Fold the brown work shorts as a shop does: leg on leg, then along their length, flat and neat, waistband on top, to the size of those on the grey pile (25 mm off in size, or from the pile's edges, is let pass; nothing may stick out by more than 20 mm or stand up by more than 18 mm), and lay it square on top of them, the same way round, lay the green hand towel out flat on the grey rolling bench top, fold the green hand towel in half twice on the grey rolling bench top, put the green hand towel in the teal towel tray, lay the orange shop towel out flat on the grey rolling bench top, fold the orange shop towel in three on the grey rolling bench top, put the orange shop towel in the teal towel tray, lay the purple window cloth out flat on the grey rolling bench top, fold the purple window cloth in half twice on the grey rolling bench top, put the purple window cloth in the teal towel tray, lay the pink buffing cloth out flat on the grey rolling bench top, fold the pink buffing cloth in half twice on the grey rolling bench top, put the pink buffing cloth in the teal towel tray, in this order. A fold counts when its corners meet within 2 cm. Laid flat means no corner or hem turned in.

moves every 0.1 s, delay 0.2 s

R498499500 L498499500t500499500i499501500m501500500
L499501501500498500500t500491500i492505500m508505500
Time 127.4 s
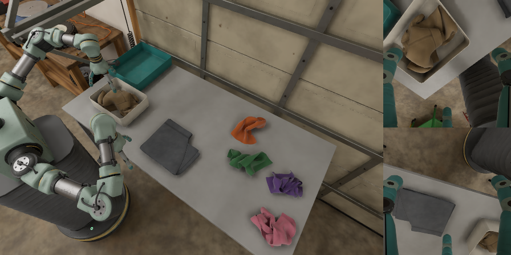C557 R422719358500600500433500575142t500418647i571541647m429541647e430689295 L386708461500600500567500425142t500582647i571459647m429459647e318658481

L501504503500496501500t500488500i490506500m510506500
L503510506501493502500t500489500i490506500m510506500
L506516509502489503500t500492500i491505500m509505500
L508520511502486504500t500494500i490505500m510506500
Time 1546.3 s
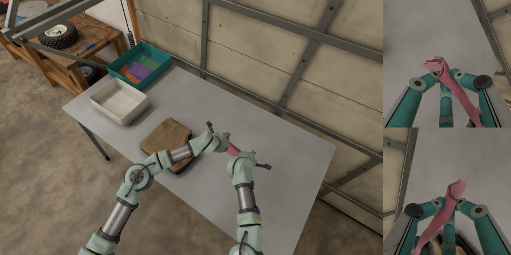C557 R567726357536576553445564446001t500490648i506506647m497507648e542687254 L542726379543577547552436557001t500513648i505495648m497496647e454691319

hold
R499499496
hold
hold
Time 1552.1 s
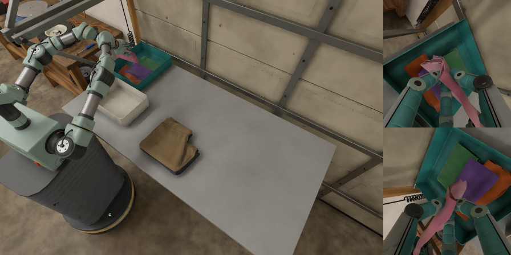C557 R396726550526577559455564437001t500490648i506506647m497506648e390687445 L368726568535577554541436565001t500513648i505495648m497496647e291690494

hold
hold
hold
hold
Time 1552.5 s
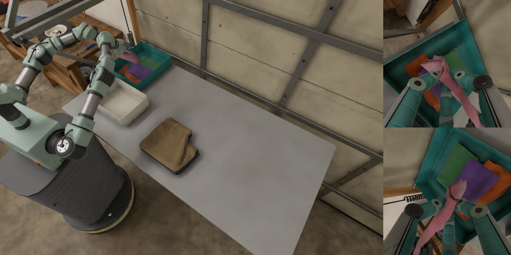C557 R396726550526577559455564437001t500490648i506506647m497506648e390687445 L368726568535577554541436565001t500513648i505495648m497496647e291690494

hold
hold
hold
hold
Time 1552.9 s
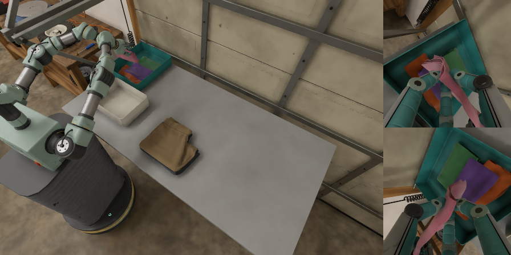C557 R396726550526577559455564437001t500490648i506506647m497506648e390687445 L368726568535577554541436565001t500513648i505495648m497496647e291690494

R503499498501500500500 L503499498501500499500
R507500498502501499500 L506499498502501499500
R513500497503501499500 L512499499503501498500
R517501496504501498500 L517500500504502498500
R521502497505502498500 L522502501504502497500
R523505499505502497500 L525504501505502497500
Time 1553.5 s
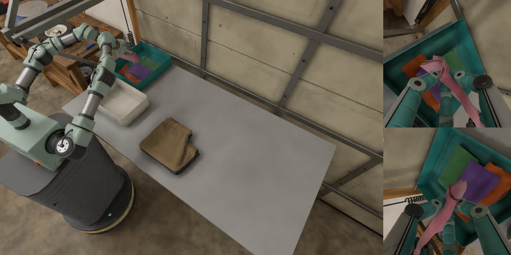C557 R398726550527575560455565439001t500490648i506506647m497506648e392687444 L370726568536575555541434563001t500513648i505495648m497496647e292691494

R523507500506503497500 L525506503506502496500
R521507501507502497500 L524508504507503495500
R518509502507503496500 L521511506507503495500
R516511504508503496500 L520512506507504495500
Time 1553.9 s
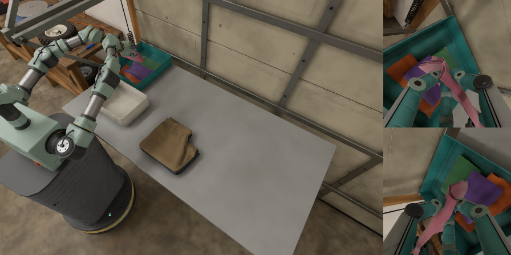C557 R407728551532570564455571445001t500490648i506506647m497506648e399688442 L380728570541570559540428557001t500513648i505495648m497496647e300696492

R513515505508503496500 L516515509508504495500
R510517507508503496500 L513517510508504494500
R505520507507503495500 L509519511507503494500
R502520507507504495500 L506520510506503494500
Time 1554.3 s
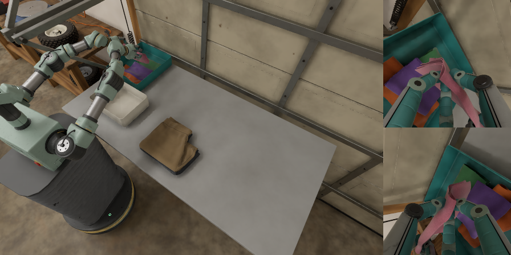C557 R413733553537562570457578454001t500490648i506506647m497506647e402692442 L387733574548562562538421549001t500513648i505495648m497496647e305703492

R502521504507503496500 L504520507506503495500
R503519503506503497500 L502519504505503496500
R503515501504502498500 L501514501504502497500
R502510501503501498500 L501510499503501497500
